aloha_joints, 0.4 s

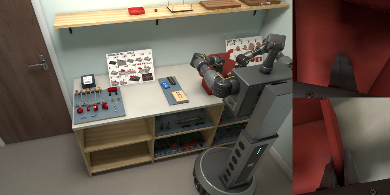R joints 95 22 -118 118 -66 -25 6, 486 -172 843, 30 -1 -95, -4 -100 0, 10. L joints 86 0 -107 83 -65 -2 81, 495 -25 816, 0 -14 -99, 100 -4 1, 0. Torso joints 721. Base. Camera -802 983 2037, 72 -20 -66, -27 -96 0
[1.493, 0.004, -1.865, 1.457, -1.133, -0.030, 1.409, 0.00, 1.656, 0.380, -2.067, 2.055, -1.152, -0.439, 0.100, 0.09, 0.721, 0.000, 0.000, 0.000]

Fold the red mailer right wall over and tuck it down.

[1.478, 0.002, -1.875, 1.434, -1.124, -0.026, 1.390, 0.00, 1.608, 0.366, -2.083, 2.005, -1.129, -0.489, 0.067, 0.06, 0.719, 0.000, 0.000, 0.000]
